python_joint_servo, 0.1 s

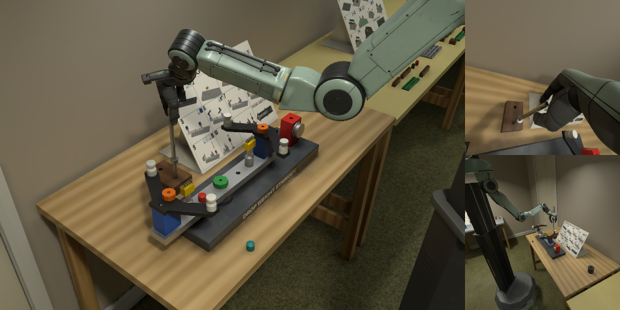R joints -60 29 75 -27 -78 47, 479 538 251, 0 0 -100, 98 21 0, 14, tips 20 33 148, 21 79 150, 8 53 88, -14 48 79. Torso joints 823. Base. Camera -588 579 895, 79 -16 -59, -19 -98 1
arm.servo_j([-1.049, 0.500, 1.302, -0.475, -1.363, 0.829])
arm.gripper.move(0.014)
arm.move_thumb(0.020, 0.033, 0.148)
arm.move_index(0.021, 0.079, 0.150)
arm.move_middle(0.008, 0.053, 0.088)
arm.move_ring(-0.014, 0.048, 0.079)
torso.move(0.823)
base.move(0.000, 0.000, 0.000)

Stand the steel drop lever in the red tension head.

arm.servo_j([-1.050, 0.501, 1.299, -0.476, -1.361, 0.830])
arm.gripper.move(0.011)
arm.move_thumb(0.020, 0.037, 0.148)
arm.move_index(0.021, 0.075, 0.149)
arm.move_middle(0.008, 0.053, 0.089)
arm.move_ring(-0.014, 0.049, 0.079)
